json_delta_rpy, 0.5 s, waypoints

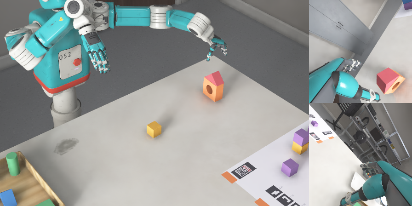R 417 -81 349, 14 2 -99, 98 -14 13, 63, tips 10 -8 81, 14 69 82, 3 70 83, -8 70 80, -19 69 68. L 390 402 171, 0 0 -100, -12 -99 0, 62, tips 10 5 82, 14 -67 83, 3 -67 83, -9 -67 80, -18 -66 69. Camera 1430 -700 1143, -61 49 -62, 62 79 1

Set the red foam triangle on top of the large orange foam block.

{"right": {"position": {"x": 0.1, "y": 0.2, "z": 0.0}}, "left": {"position": {"x": -0.6, "y": 1.1, "z": 14.6}, "rotation": {"roll": 0.0, "pitch": 0.1, "yaw": 0.0}, "thumb": {"thumb_x": 0.1, "thumb_y": 0.5, "thumb_z": 0.2}, "index": {"index_x": 0.0, "index_y": -0.1, "index_z": -0.1}, "middle": {"middle_x": 0.1, "middle_y": -0.5, "middle_z": -0.5}, "ring": {"ring_x": 0.0, "ring_y": -0.4, "ring_z": 0.4}, "little": {"little_x": -0.4, "little_y": 0.2, "little_z": 0.3}}}
